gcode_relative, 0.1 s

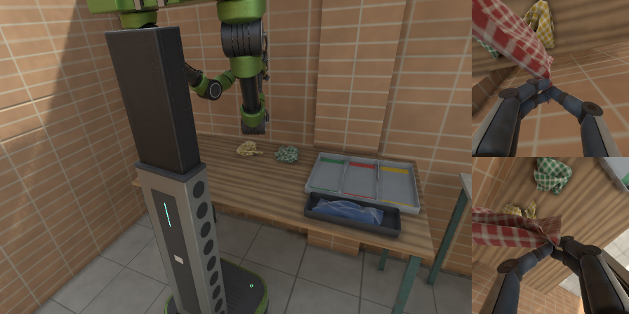R 526 3 363, 0 0 -100, -63 -78 0, 0, tips 0 -5 142, 12 6 144, -12 6 144. L 725 158 362, 17 -1 -99, 19 98 2, 0, tips 0 4 141, 12 -6 144, -12 -7 144. Base. Camera -672 -677 771, 73 50 -47, 53 -84 -8

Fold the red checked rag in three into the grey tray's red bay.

T1 G91 G1 X0.0 Y0.0 Z0.0 A0.0 B0.0 C0.0 S0.6
M100 (base) 6.4 -27.5 -2.9
